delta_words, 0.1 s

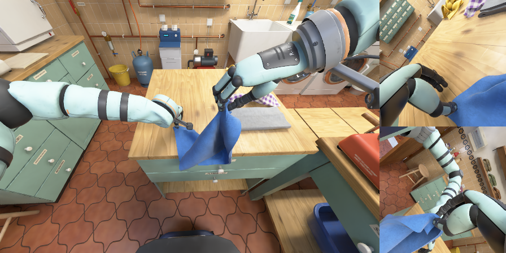R 74 154 182, -23 94 24, -97 -21 -10, 0, tips 16 36 102, 18 50 105, 4 47 104. L -41 403 360, 1 100 10, -16 10 -98, 32, tips 13 -17 104, 18 -62 105, 3 -62 105. Base. Head -3 34. Camera 1240, 1 77 64, 100 -1 0

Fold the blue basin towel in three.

R right 0 tipaway 0t499516492i499484493m500496498 L up 5 near 1 tipaway 0 open 3t499503500i500500500m500500500 E500501
